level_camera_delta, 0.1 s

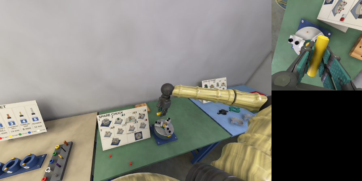R 214 574 511, 0 100 -1, -38 1 92, 20. Base. Camera 835, 0 57 82, 100 0 0

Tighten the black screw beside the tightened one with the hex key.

R500500499500552500480 B500500500
